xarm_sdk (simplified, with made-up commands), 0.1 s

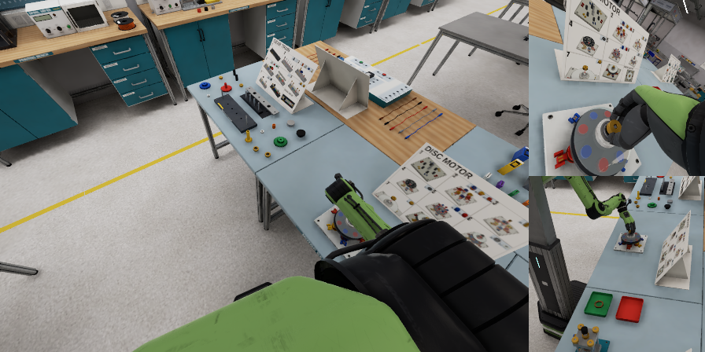R 262 -466 104, -3 -7 -100, -59 -81 7, 21, tips 14 28 124, 25 63 126, 6 63 126, -10 43 55. Base. Head -22 56. Camera 116 -27 840, 52 -21 -83, -38 -93 0
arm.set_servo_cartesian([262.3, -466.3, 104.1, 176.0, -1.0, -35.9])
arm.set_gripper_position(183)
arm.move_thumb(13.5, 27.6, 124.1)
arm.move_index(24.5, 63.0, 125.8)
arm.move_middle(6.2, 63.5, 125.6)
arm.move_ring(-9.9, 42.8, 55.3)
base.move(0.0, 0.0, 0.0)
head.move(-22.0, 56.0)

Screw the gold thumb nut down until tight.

arm.set_servo_cartesian([261.9, -467.4, 103.9, 176.0, -1.0, -35.9])
arm.set_gripper_position(229)
arm.move_thumb(13.9, 23.6, 124.2)
arm.move_index(24.4, 65.9, 125.9)
arm.move_middle(6.0, 66.3, 125.6)
arm.move_ring(-9.8, 42.0, 55.8)
base.move(0.1, 0.0, 0.0)
head.move(-22.2, 56.0)
